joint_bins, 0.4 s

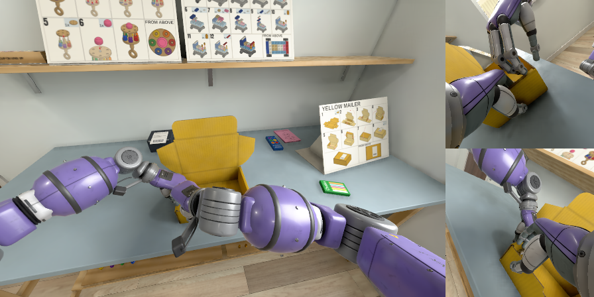R joints 81 24 -72 124 19 -76 52, 453 80 80, 20 15 -97, 79 56 25, 42, tips 15 19 124, 21 76 125, 4 75 125, -13 76 122. L joints 92 42 -71 80 112 -65 -70, 526 108 21, -1 -14 -99, 7 99 -14, 7, tips 18 -38 124, 22 -60 125, 3 -59 126, -12 -58 121. Torso joints 363. Base. Head -6 35. Camera 191 -9 479, 81 -8 -58, -10 -100 0

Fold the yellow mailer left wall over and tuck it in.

128 128 128 128 128 128 128 110 128 128 128 128 127 128 128 128 128 128 128 128 128 128 128 128 128 128 128 32 128 130 128 128 125 128 128 126 128 128 126 128 128 128 128 128 128 128
